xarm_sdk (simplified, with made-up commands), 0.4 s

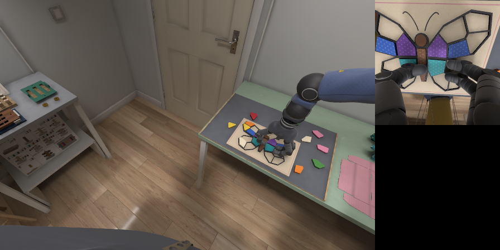R 718 -126 29, 2 4 -100, -22 -98 -4, 40, tips 0 -34 159, 15 29 160, -15 27 160. Camera 129 29 718, 60 29 -75, 43 -90 -1
arm.set_servo_cartesian([717.8, -125.6, 28.9, -177.7, -0.7, -12.6])
arm.set_gripper_position(222)
arm.move_thumb(0.0, -34.3, 159.3)
arm.move_index(15.2, 28.7, 160.4)
arm.move_middle(-15.2, 27.3, 160.4)

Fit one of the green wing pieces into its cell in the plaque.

arm.set_servo_cartesian([748.0, -137.6, 44.2, -178.4, -0.5, -14.0])
arm.set_gripper_position(213)
arm.move_thumb(0.0, -31.2, 159.3)
arm.move_index(15.2, 29.7, 160.4)
arm.move_middle(-15.2, 29.3, 160.3)
